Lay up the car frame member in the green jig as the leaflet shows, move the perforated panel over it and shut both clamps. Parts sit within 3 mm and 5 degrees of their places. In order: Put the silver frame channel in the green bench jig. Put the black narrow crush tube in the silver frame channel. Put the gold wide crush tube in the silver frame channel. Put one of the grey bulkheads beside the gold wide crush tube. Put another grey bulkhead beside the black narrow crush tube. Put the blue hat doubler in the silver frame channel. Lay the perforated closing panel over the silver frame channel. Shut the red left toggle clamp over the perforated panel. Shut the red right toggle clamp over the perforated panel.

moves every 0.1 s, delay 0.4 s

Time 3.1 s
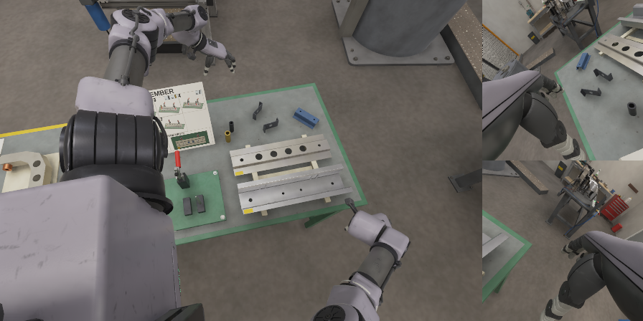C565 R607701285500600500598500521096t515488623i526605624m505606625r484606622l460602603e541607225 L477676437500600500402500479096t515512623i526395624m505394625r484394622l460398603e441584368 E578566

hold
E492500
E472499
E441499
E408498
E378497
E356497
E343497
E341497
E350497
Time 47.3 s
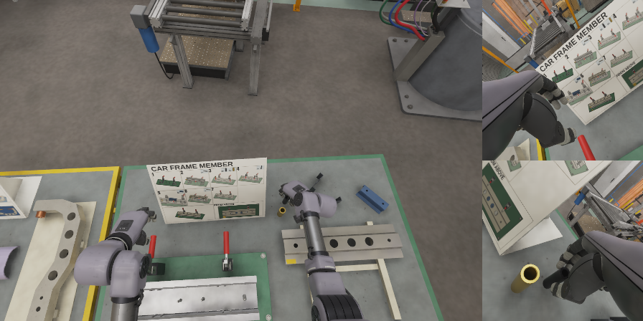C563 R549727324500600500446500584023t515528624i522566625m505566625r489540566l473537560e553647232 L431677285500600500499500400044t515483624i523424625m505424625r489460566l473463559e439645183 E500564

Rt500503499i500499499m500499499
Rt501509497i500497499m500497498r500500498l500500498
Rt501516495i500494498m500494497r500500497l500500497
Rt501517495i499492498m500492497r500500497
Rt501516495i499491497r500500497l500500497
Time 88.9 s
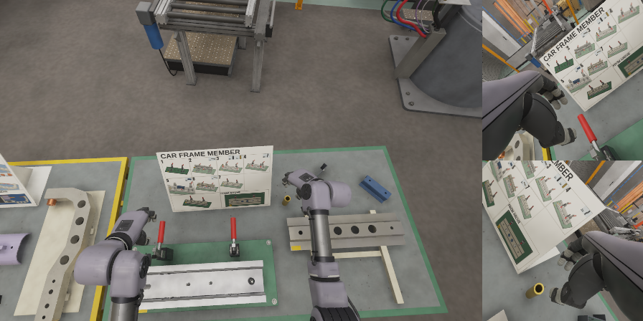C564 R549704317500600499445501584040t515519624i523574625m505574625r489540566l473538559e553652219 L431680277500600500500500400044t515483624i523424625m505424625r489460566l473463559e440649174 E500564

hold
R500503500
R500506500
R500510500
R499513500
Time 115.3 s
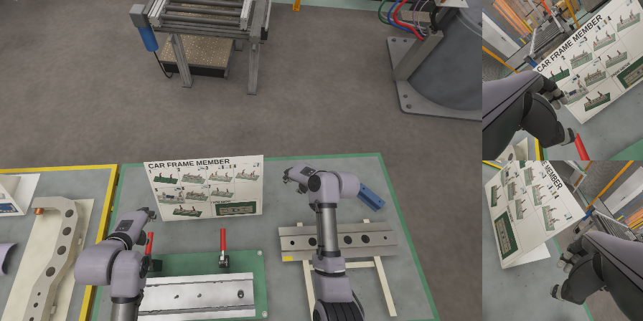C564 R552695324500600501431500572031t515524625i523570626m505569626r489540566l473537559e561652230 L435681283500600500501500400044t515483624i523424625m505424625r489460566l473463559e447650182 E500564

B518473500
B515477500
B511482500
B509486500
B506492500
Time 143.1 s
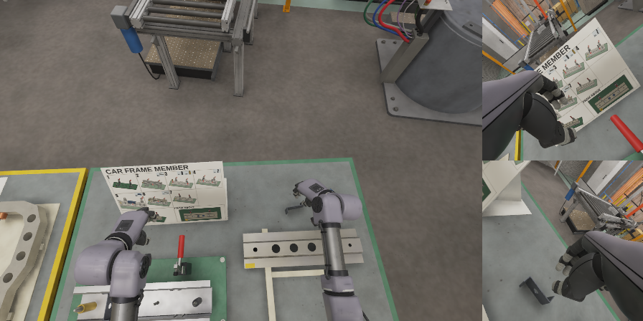C563 R555705314499600500454500589018t515530625i522563626m505564625r489540566l473538559e555647215 L429674282500600500500500400044t515483624i523424625m505424625r489460566l473463559e437643179 E500564

R499523501501508500500
R500521500
R501518500
R500514499
R500512499
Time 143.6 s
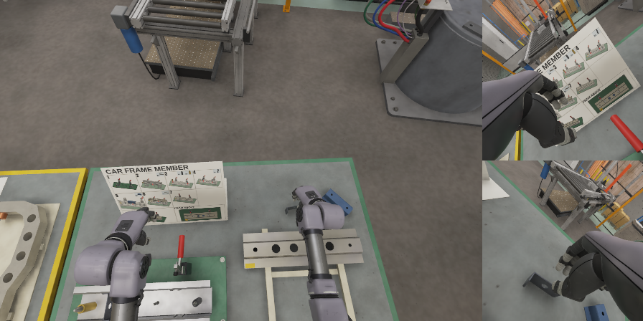C563 R555719314500600500480500598018t515530625i522563626m505564625r489540566l473538559e550647215 L429674282500600500500500400044t515483624i523424625m505424625r489460566l473463559e437643179 E500564

R500509499
hold
R500501500
hold
hold
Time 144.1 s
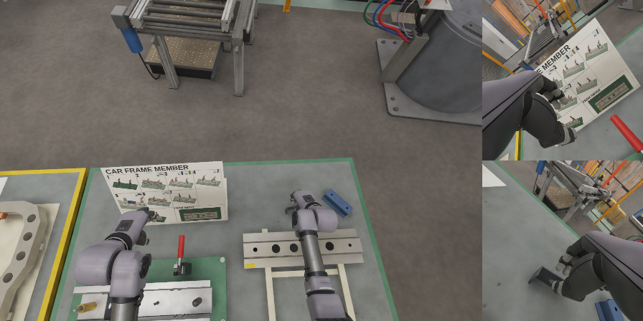C563 R555727314500600500481500598018t515530625i522563626m505564625r489540566l473538559e550646218 L429674282500600500500500400044t515483624i523424625m505424625r489460566l473463559e437643179 E500564

Rt500505500i500495500m500496500
R499500501t500506500i499493500m500495500
Rt500506500i499493500m500494500
Rt500506500i499493500m500494500
Rt500505500i499493499m500494500
Rt500506500m500494500
Rt500502499m500499499
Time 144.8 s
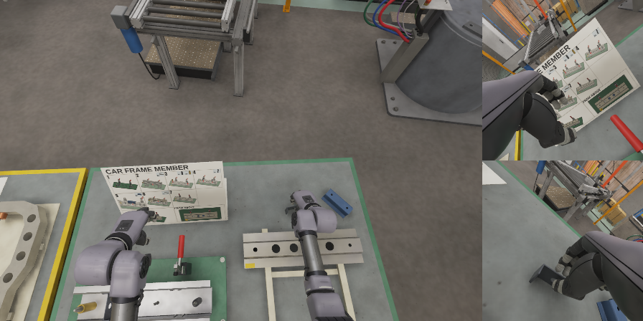C563 R555727314500600500481500598009t515535625i521558626m505560626r489540566l473538559e550646218 L429674282500600500500500400044t515483624i523424625m505424625r489460566l473463559e437643179 E500564

Rt501507497i500496498m500499498r500500499l500500499
Rt502511495i499493497m500497497r500500497l500500497
hold
Rt501509497r500500497
Rr500500497l500500498
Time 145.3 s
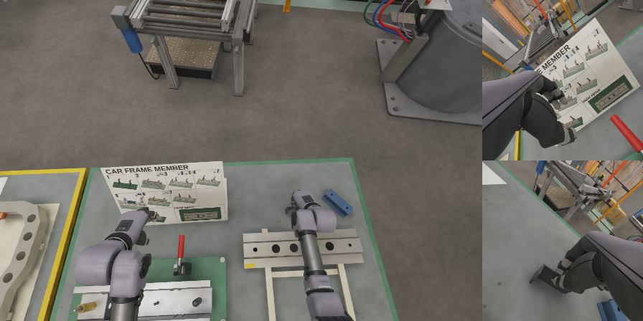C563 R555727314500600500481500598000t515538625i521553626m505554625r489540566l473538559e550646218 L429674282500600500500500400044t515483624i523424625m505424625r489460566l473463559e437643179 E500564

Rl500500498
Rr500500497l500500498
Rr500501497l500501498
hold
Rm500497499r500501498l500501498
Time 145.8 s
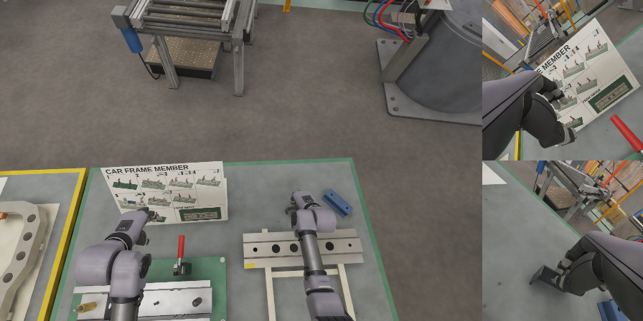C563 R555728314500600500481500598000t515540624i521552625m505554624r489540561l473538556e550646218 L429674282500600500500500400044t515483624i523424625m505424625r489460566l473463559e437643179 E500564

hold
hold
R500497500r500501499l500501499
R500494500
R500491500
R501488500
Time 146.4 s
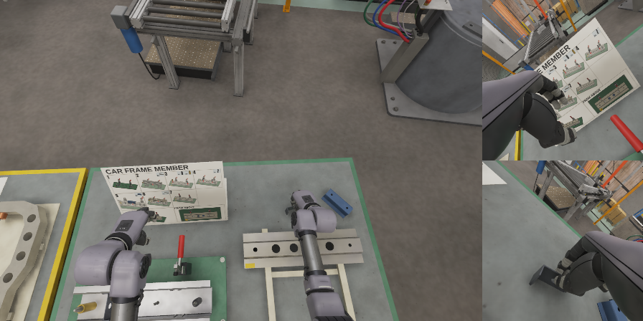C563 R555728314500600500481500598000t514540624i521552625m505553625r488541557l473539552e550646218 L429674282500600500500500400044t515483624i523424625m505424625r489460566l473463559e437643179 E500564

R501484500500495500500
R500481500500490500500
R500480500500486500500
R500479501500484500500
R499480500500483501500
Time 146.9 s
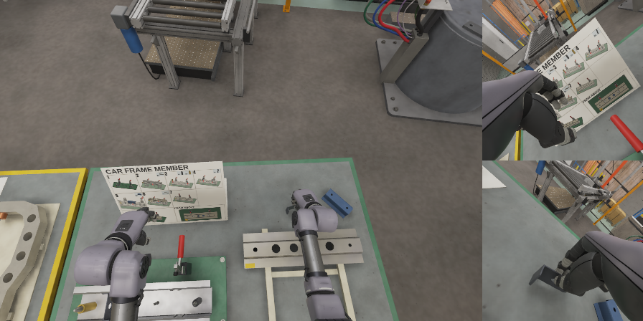C563 R555723314500600500481500598000t514540624i521552625m505554625r488542556l472540551e550647216 L429674282500600500500500400044t515483624i523424625m505424625r489460566l473463559e437643179 E500564

R498480501500482501500
R498481501500482501500
R497481501500483501500
R496481500500483501500
R495480500500483501500
